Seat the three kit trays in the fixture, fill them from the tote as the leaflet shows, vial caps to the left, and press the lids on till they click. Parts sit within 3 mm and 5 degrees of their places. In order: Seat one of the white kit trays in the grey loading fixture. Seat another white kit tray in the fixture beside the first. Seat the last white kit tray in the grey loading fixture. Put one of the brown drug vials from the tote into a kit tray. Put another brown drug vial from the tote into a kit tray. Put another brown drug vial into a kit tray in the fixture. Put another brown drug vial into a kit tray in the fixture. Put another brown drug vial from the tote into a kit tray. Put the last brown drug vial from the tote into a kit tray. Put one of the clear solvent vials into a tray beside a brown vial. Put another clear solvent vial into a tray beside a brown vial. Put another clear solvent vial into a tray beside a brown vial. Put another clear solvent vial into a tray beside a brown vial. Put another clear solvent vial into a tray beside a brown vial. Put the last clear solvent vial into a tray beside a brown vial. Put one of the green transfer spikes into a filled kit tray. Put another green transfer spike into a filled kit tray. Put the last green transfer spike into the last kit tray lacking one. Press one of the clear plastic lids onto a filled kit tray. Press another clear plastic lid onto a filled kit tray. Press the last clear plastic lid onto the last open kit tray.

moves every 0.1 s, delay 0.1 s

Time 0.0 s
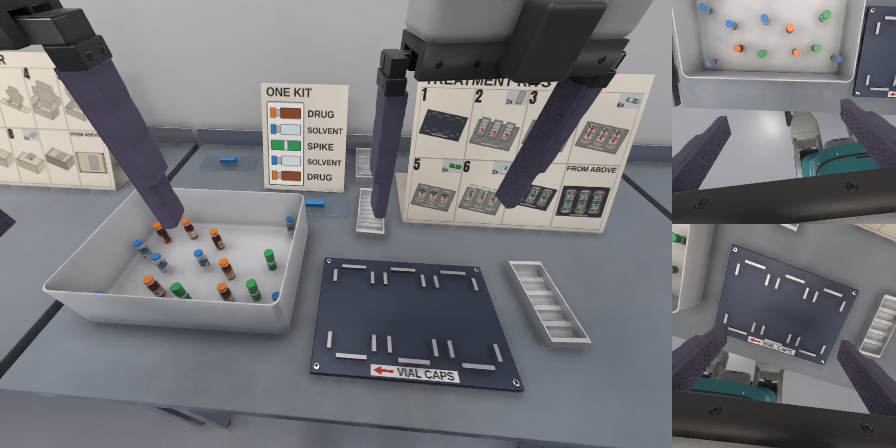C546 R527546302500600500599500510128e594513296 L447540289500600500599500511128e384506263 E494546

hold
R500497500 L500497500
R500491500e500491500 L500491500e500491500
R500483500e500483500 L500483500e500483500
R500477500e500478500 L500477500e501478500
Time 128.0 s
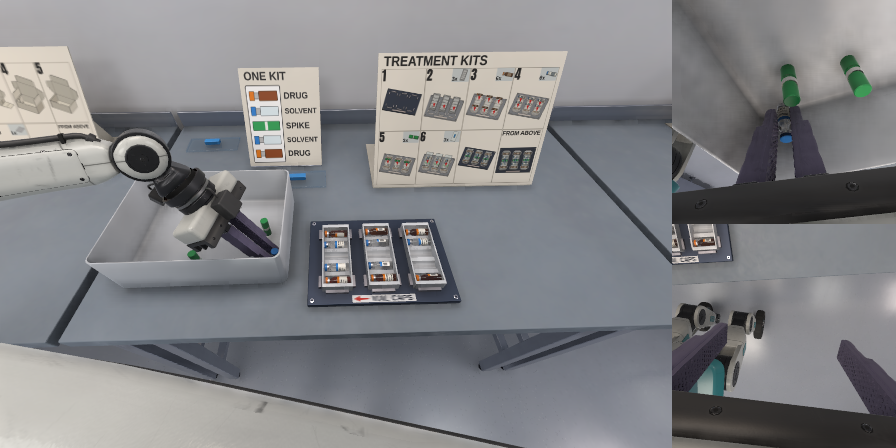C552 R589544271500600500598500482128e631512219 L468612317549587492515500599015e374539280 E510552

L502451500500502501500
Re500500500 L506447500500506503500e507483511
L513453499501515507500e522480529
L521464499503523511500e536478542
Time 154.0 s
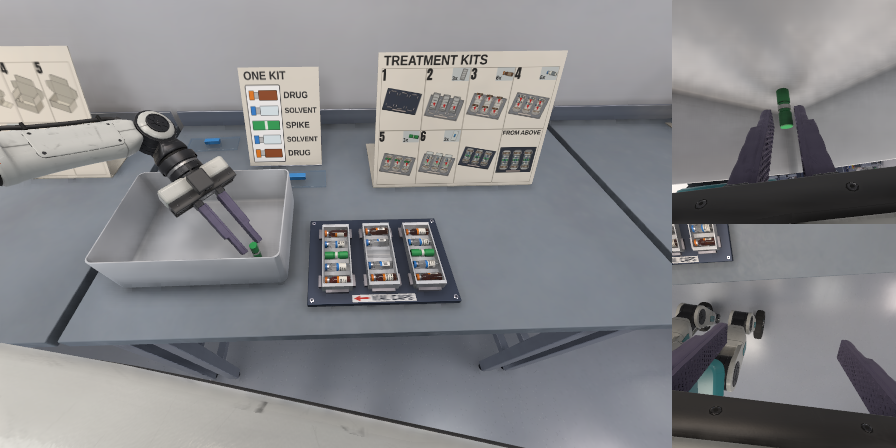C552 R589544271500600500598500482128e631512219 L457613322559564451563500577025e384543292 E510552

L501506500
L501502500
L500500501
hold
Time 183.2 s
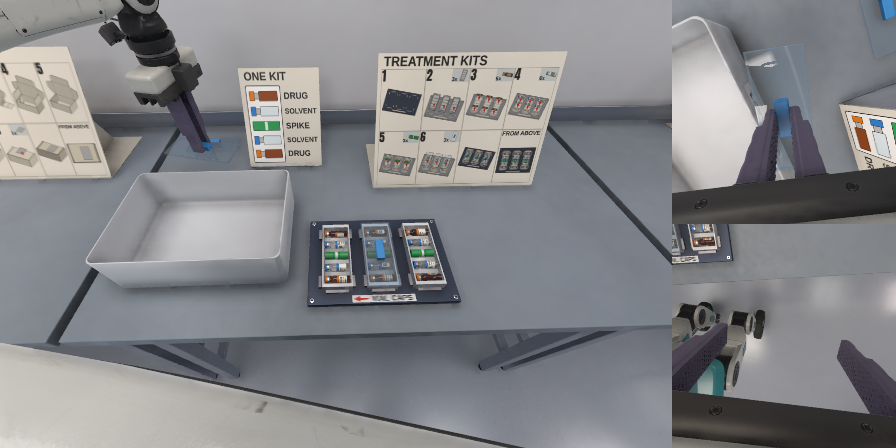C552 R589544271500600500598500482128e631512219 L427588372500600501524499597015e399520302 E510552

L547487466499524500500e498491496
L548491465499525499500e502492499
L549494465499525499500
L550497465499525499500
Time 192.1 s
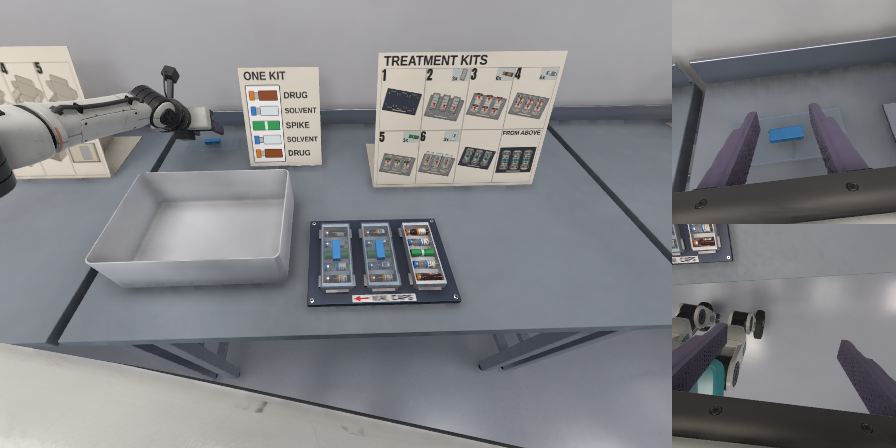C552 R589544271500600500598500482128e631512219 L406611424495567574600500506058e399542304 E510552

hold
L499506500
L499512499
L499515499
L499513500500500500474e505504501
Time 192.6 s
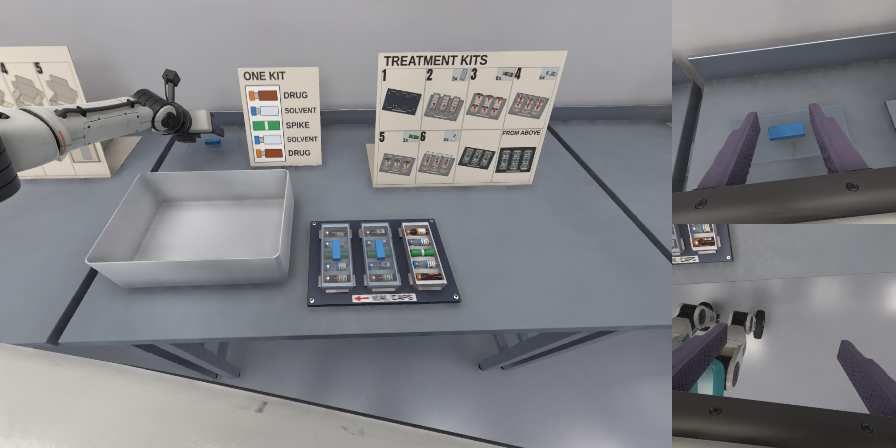C552 R589544271500600500598500482128e631512219 L406614424495567574600500506058e399543304 E510552

L500508500
L501502500
hold
hold
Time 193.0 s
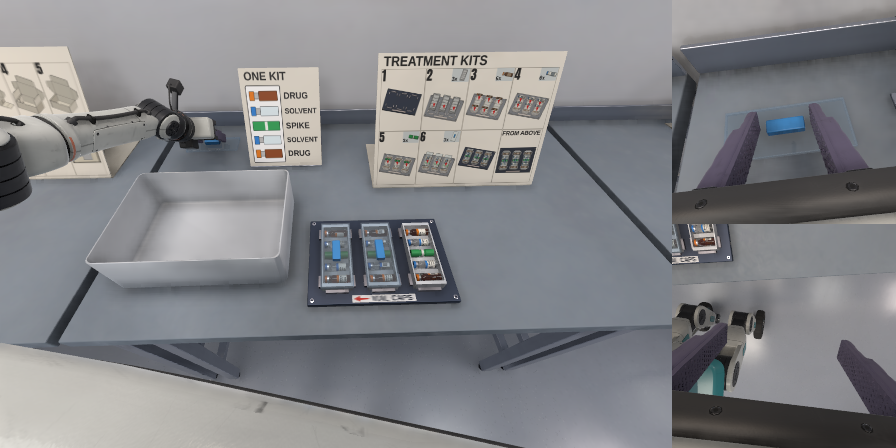C552 R589544271500600500598500482128e631512219 L405618424496567574600500506058e401545304 E510552

hold
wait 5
L499500500
hold
hold
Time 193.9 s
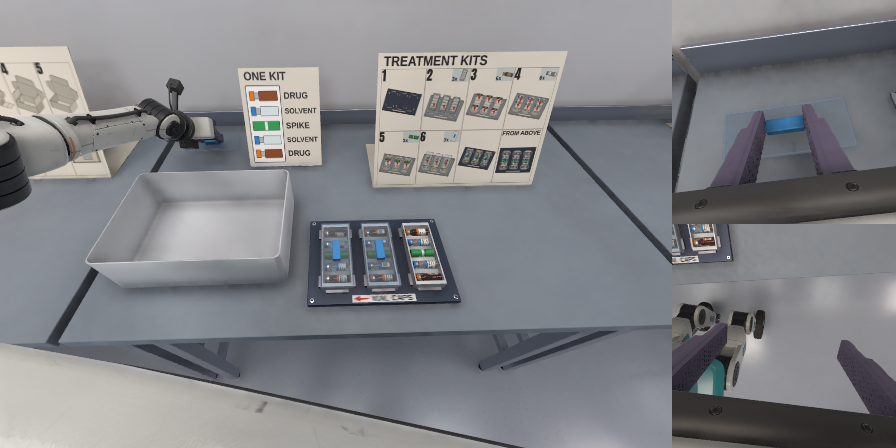C552 R589544271500600500598500482128e631512219 L405618424495567574600500506043e401545304 E510552

hold
L500493500
L501485498
L502473491500502500500
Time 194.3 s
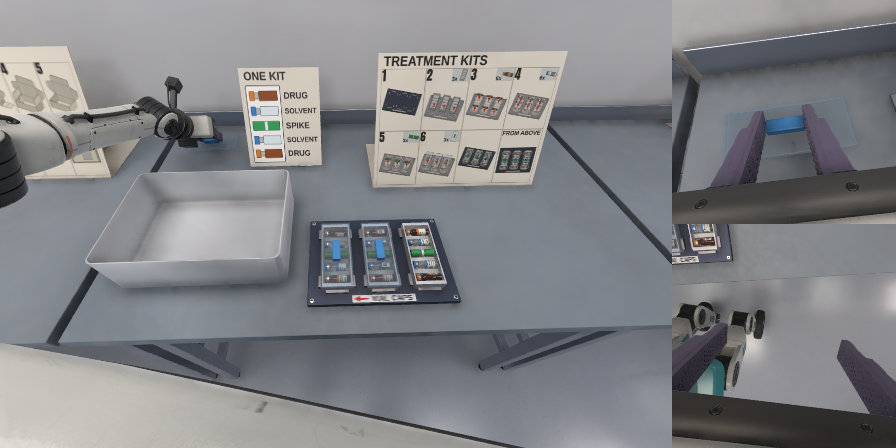C552 R589544271500600500598500482128e631512219 L405616424495567574600500506043e400544304 E510552

L504465482500504500500
L506461469500506500500
L510463457500509500500e459476464
L513469449499511499500
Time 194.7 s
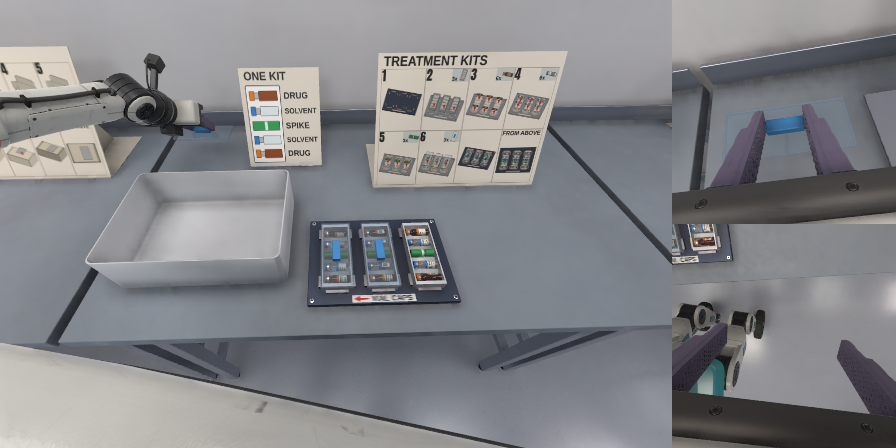C552 R589544271500600500598500482128e631512219 L407600414500566575600501500043e388535296 E510552

L516475445499512499500
L519480445499513499500
L522483444499514500500
L525486444500515500500
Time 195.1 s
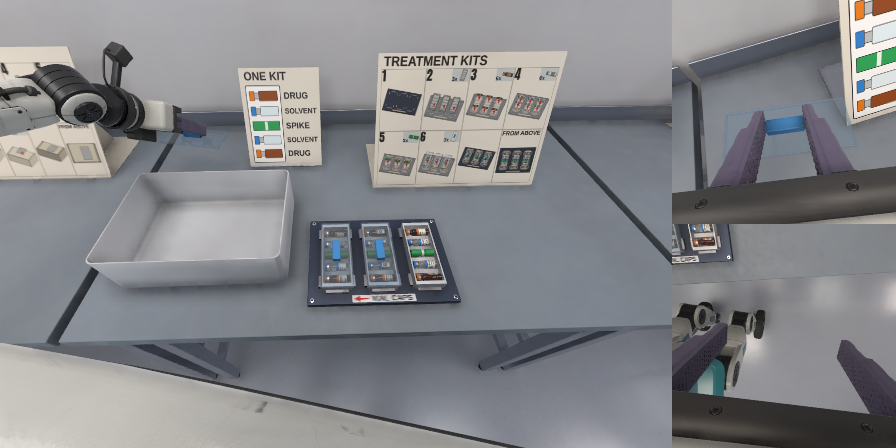C552 R589544271500600500598500482128e631512219 L414590390513567573598500482043e372531277 E510552

L527489445500515500500
L530491446499516500500
L533493447499516499500
L536495449499516499500
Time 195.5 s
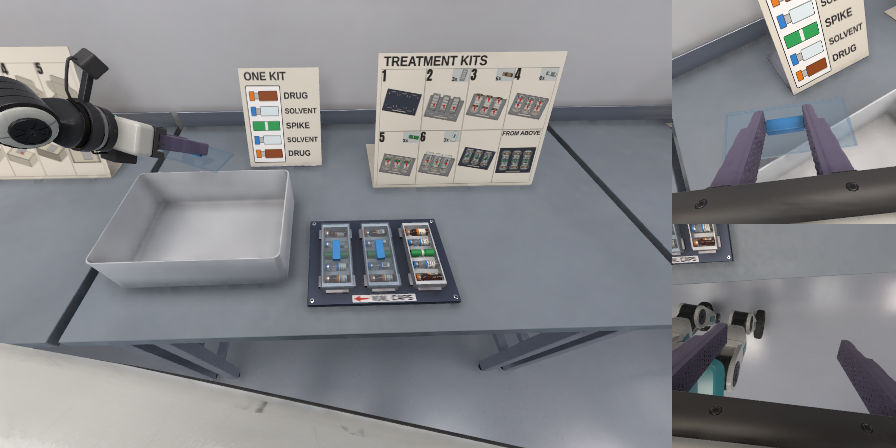C552 R589544271500600500598500482128e631512219 L426585366529567569592501460043e364534260 E510552

L539497451499517500500
L543499454499517500500
L547500457499517500500
L550501461500517500500
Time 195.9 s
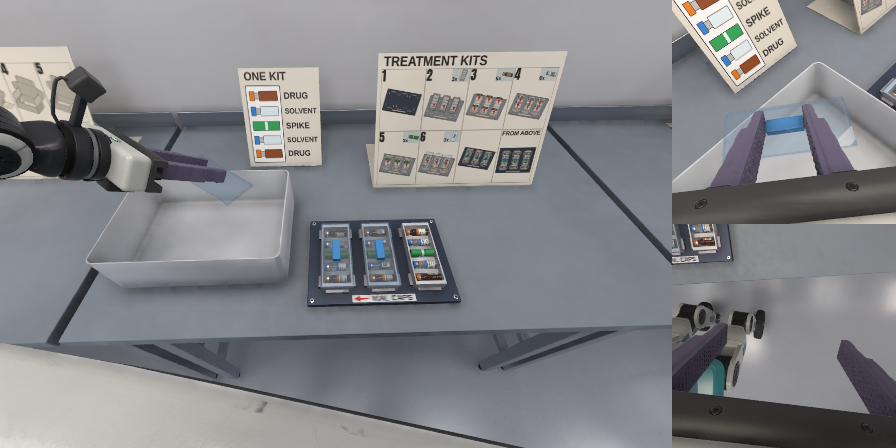C552 R589544271500600500598500482128e631512219 L443583345544567560580500440043e362536250 E510552

L551502464500517499500
L553504468499517499500
L555505472499517500500
Re500500500 L557506477500517500500e515488546
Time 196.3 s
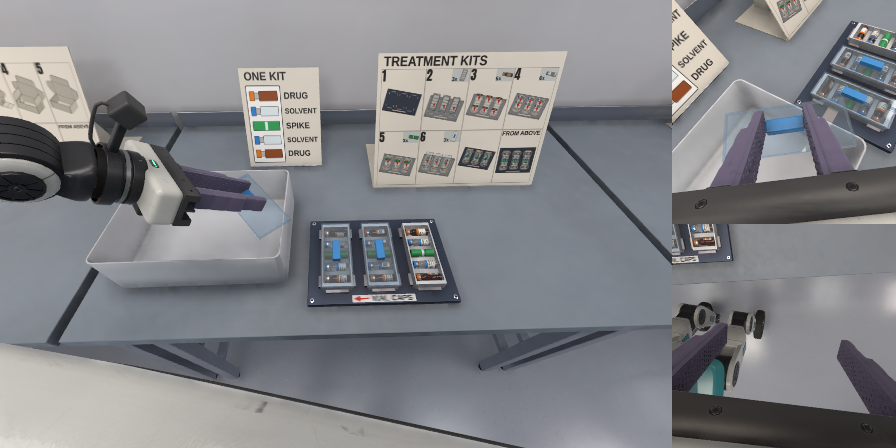C552 R589544271500600500598500482128e631512219 L463584331557567548565500424043e363535256 E510552

L559507480500516500500e523485553
L559508485500515500500e529486556
L559510487500515499500e535492554
L559510491500514499500
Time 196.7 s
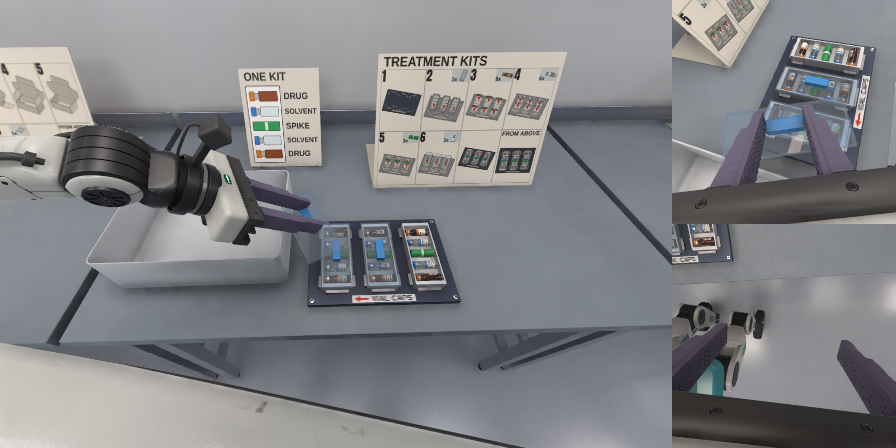C552 R589544271500600500598500482128e631512219 L492588322567567531541500409043e373530279 E510552

L560511494500514500500
L560513497500513500500
L559515500500513499500e556501538
L559517503500512499500
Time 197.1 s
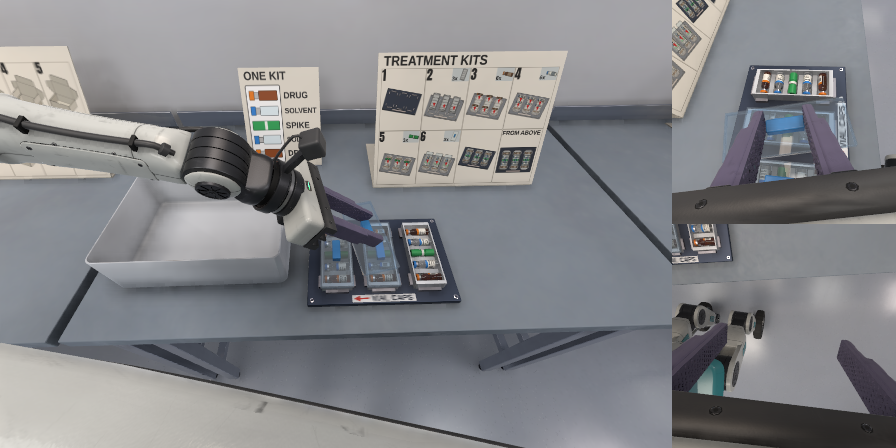C552 R589544271500600500598500482128e631512219 L515592319572568517524500403043e394528301 E510552

L556519505501511499500
L548522506501509499500
L537523506500507500500
L522520505500504500500
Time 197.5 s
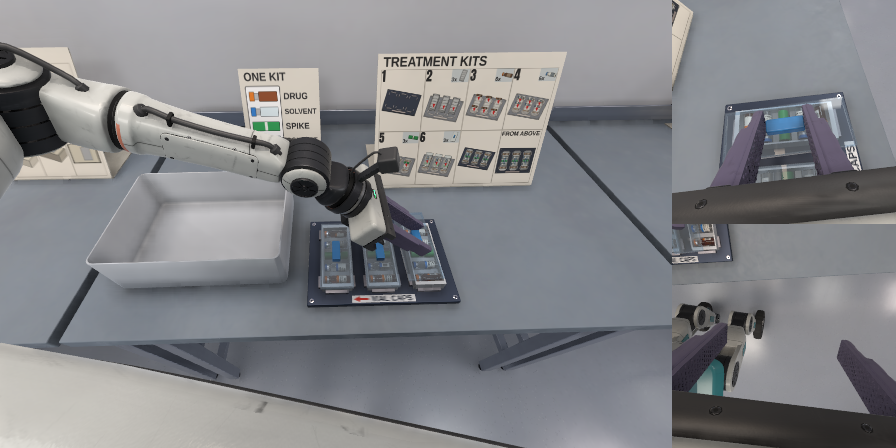C552 R589545271500600500598500482128e631512219 L542603320574567503505500400043e418532312 E510552

L508515504
L501509503
hold
hold
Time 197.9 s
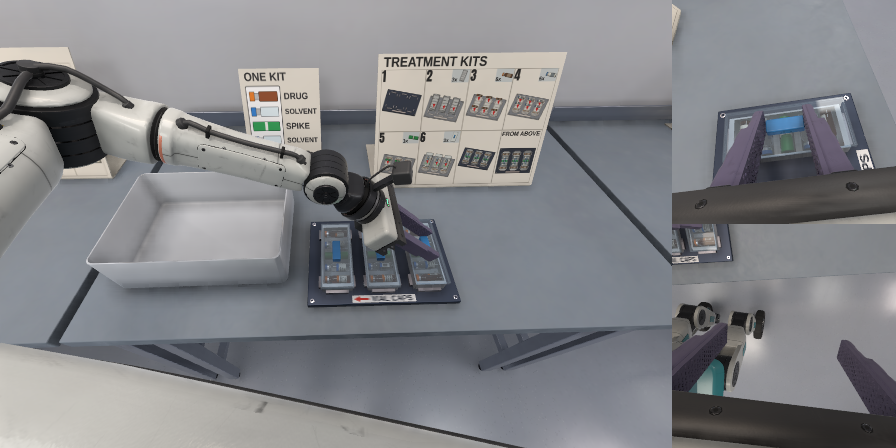C552 R589545271500600500598500482128e631512219 L546609321574567502502500400043e426537314 E510552

hold
hold
L499502501501501499500
L500504501
L500505500
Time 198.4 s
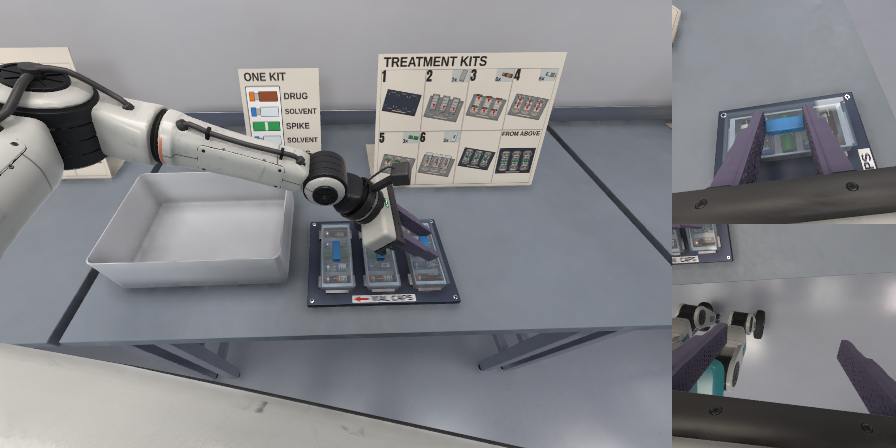C552 R589545271500600500598500482128e631512219 L546609321575567502502500400043e425537314 E510552

L500504500
L500505500
L500506500
L500506500
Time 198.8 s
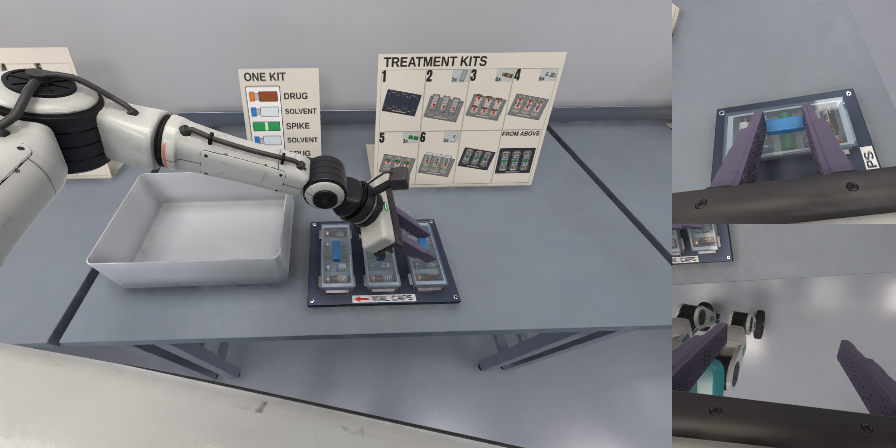C552 R589545271500600500598500482128e631512219 L546611321575566502502501400043e425538314 E510552

L500507500e501502500
L500508500e502502500
L500509500e501503500
Le501504500
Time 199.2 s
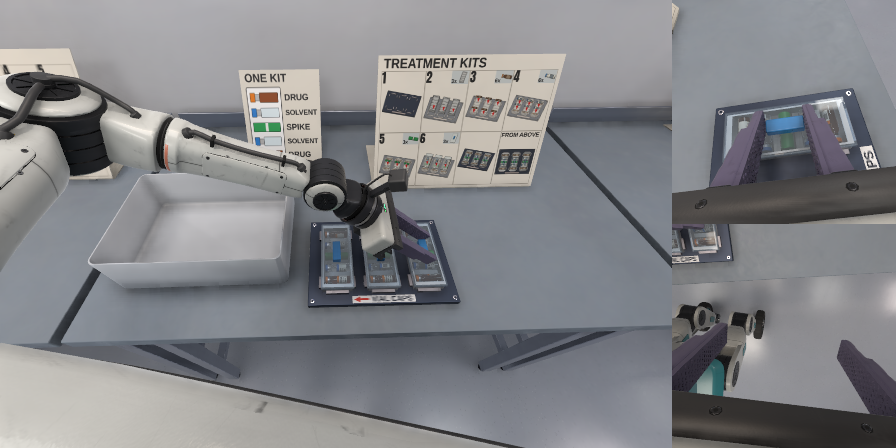C552 R589545271500600500598500482128e632512219 L546612321575566501502500400043e426539314 E510552

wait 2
L500506500
L500502500500501500500
L500499500
L500497500
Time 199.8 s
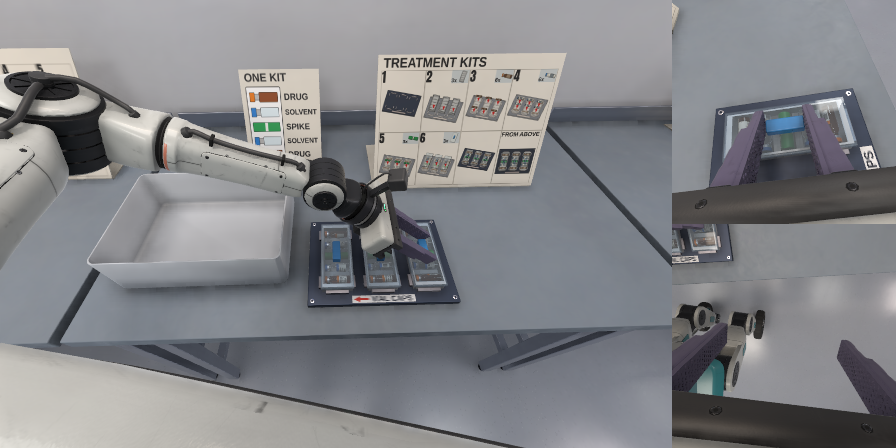C552 R589545271500600500598500482128e631512219 L545611321575566501502500400043e425539314 E510552

L501496500
hold
hold
hold
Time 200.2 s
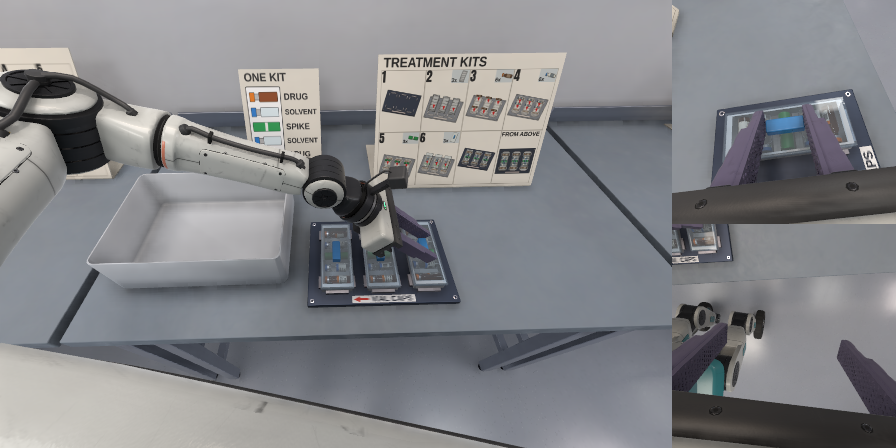C552 R589545271500600500598500482128e631512219 L545611321575566501501500400043e425538313 E510552

L500501500
L500502500
L499503500
L500503500500500500514
L500501500500500500511
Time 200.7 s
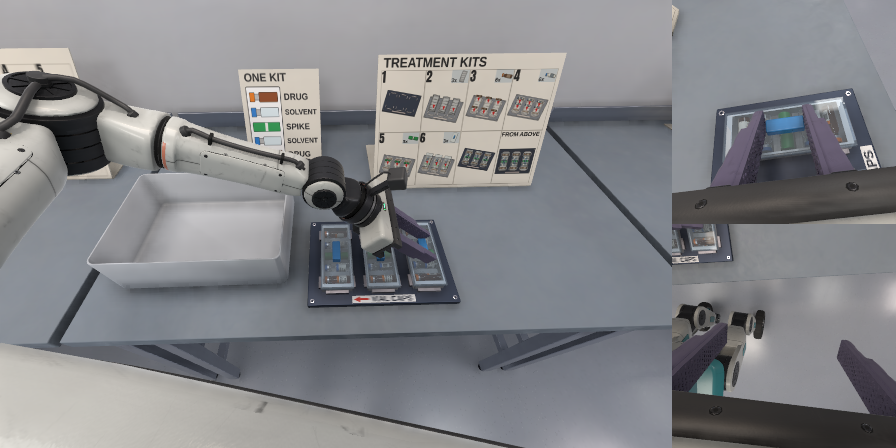C552 R589545271500600500598500482128e631512219 L545611321575566501501500400043e425539313 E510552

hold
hold
hold
hold
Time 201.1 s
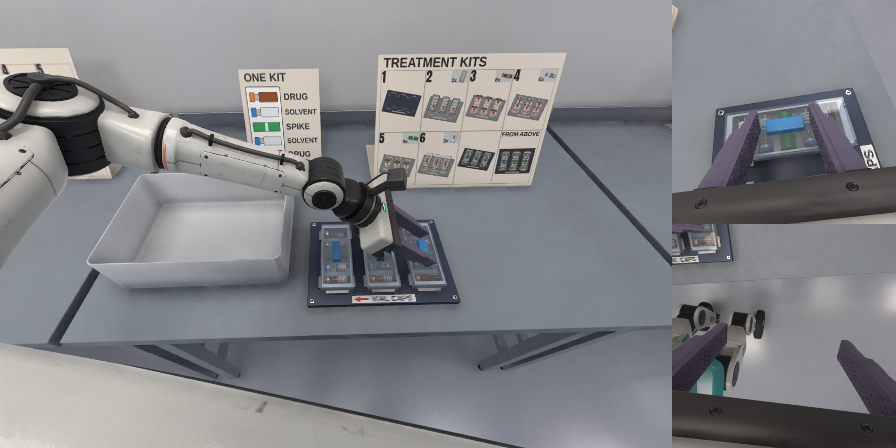C552 R589545271500600500598500482128e631512219 L545611321575566501501500400054e425539313 E510552

hold
hold
L500495500
L499488500500499500500
L495480499500493502500
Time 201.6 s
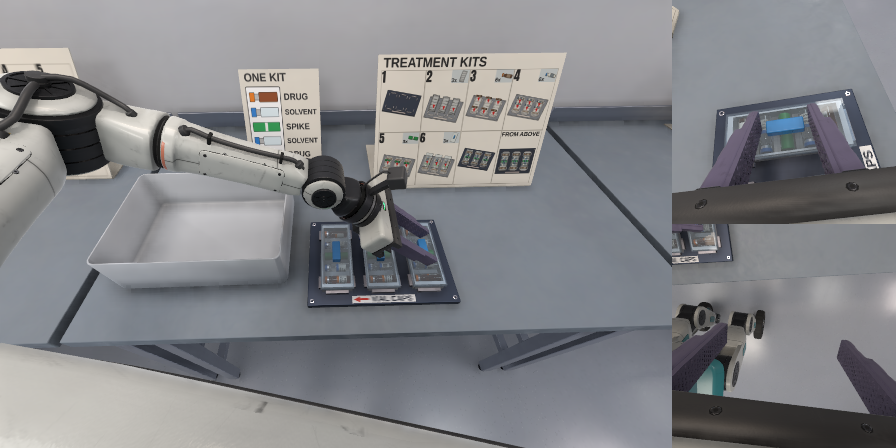C552 R589545271500600500598500482128e631512219 L545610321575566501501500400054e425539313 E510552

L490475499499487505500
L484474499499480508500
L480476500498475510506e499484499
L479478501497472509500e506481500
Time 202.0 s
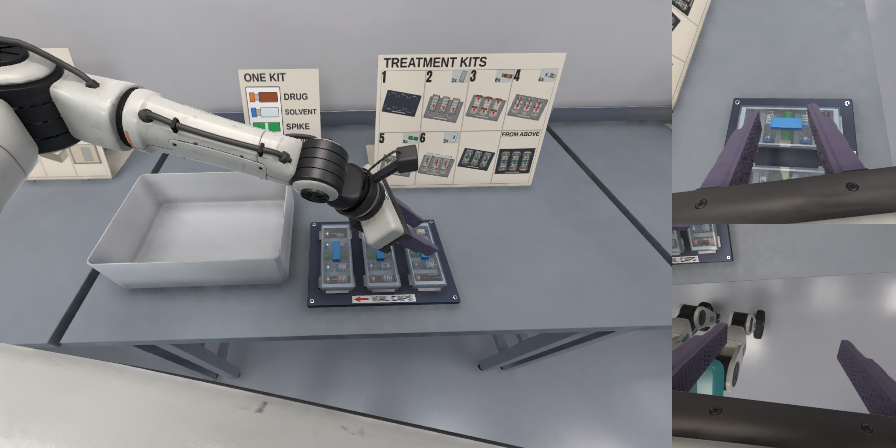C552 R589545271500600500598500482128e631512219 L541601321569571514519500402054e422531313 E510552

L479481500495472509500e513477500
L479482499494472509500
L478484499493472509500
L478485498492472509500
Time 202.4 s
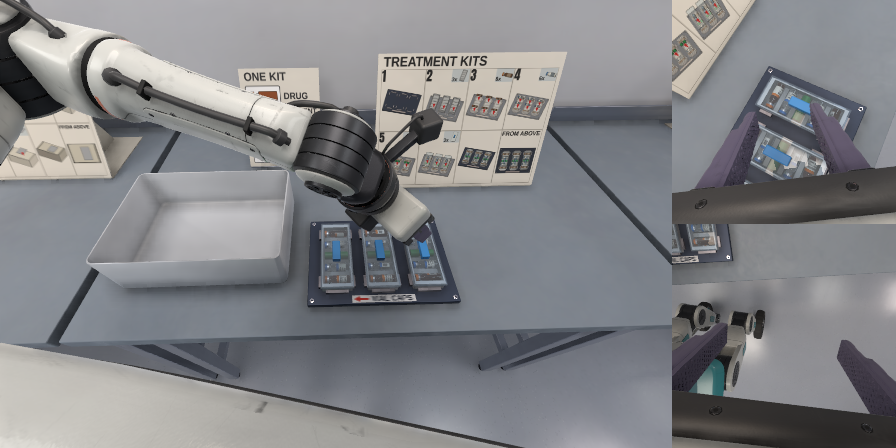C552 R589545271500600500598500482128e631512219 L530590321545581536562500422060e427522313 E510552

L478486498491472508500
L478488498491472507500e516481496
L478489499490472506500e512484496
L478489499490473505500e508489497
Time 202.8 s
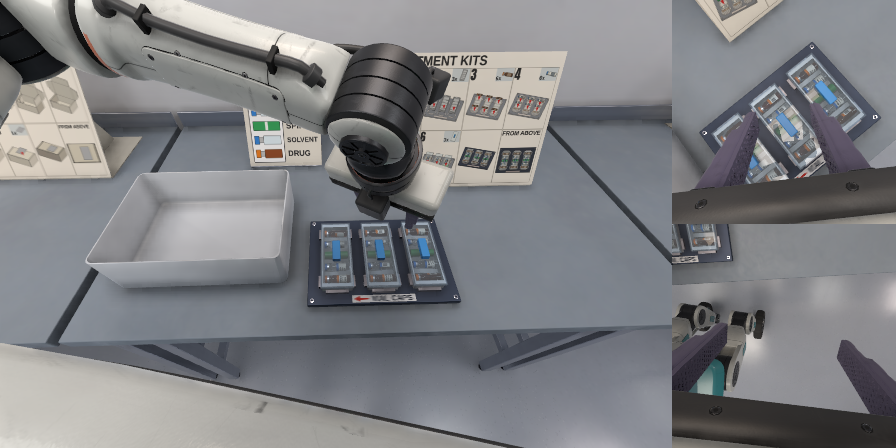C552 R589544271500600500598500482128e631512219 L521583321520590539589500455060e434513312 E510552

L479491499490474503500e504493498
L481495499491476502500e501496499
L484499500492480501500
L490503500495487501500
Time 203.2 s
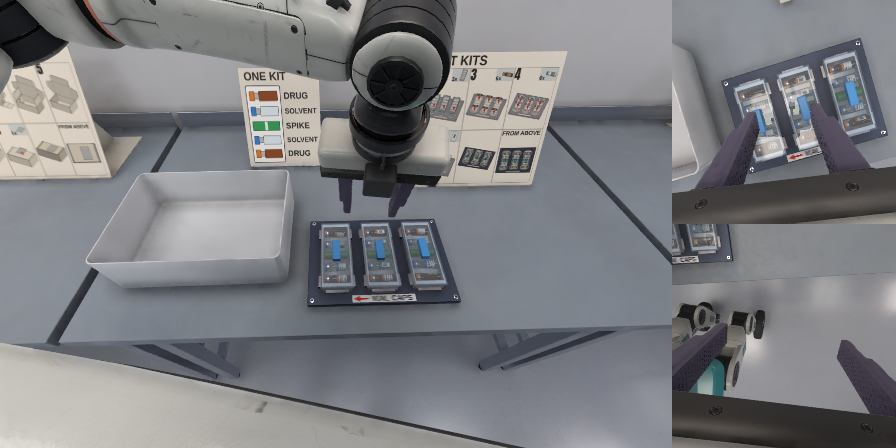C552 R589544271500600500598500482128e631512219 L512580320503595530600500491060e436510311 E510552

L494506500497493501500
L497504500499497500500
hold
hold
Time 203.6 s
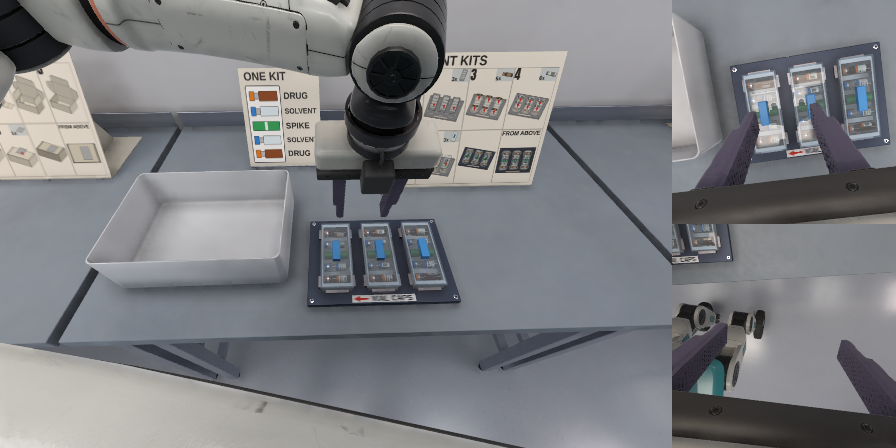C552 R589544271500600500598500482128e631512219 L510582320500597526600500501060e435511311 E510552

hold
hold
hold
hold
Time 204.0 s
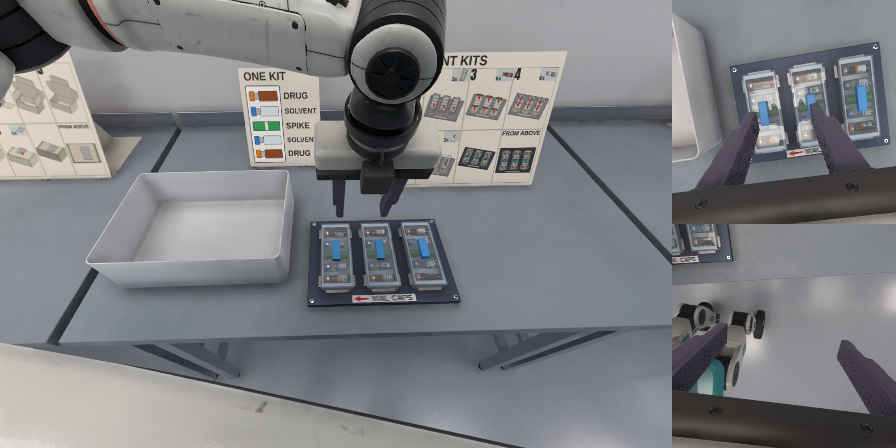C552 R589544271500600500598500482128e631512219 L510582320500597526600500501060e435511311 E510552

hold
hold
hold
hold
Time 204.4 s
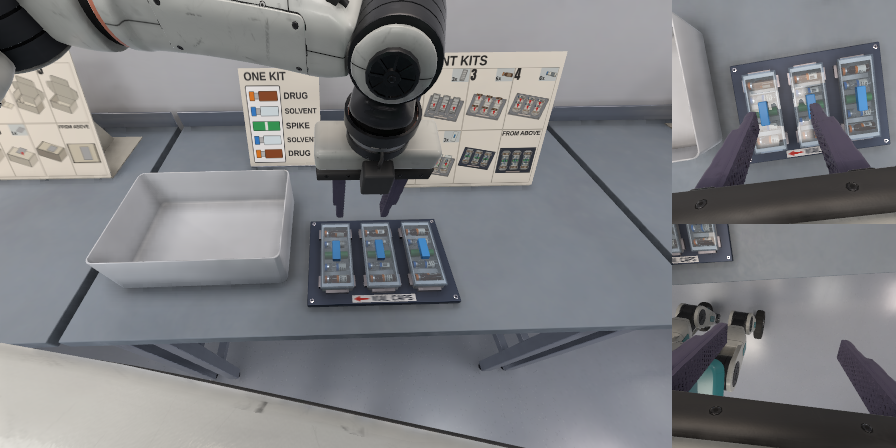C552 R589544271500600500598500482128e631512219 L510582320500597526600500501060e435511311 E510552

done
